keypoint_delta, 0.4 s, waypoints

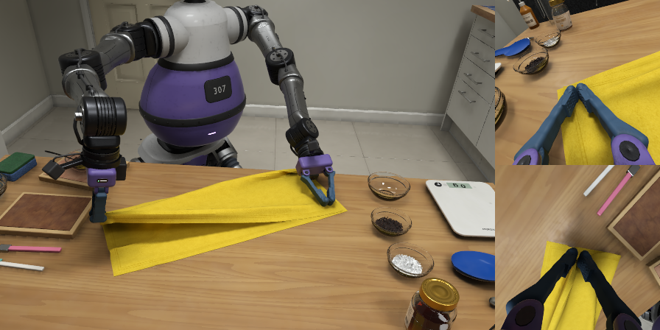R -284 502 616, -19 98 -7, -37 0 93, 2. L 211 588 791, 24 42 -88, -97 1 -26, 0. Camera 1356, 1 53 85, 100 -2 0

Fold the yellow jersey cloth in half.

R503530489501499495498499503 L500502500500500500500500500
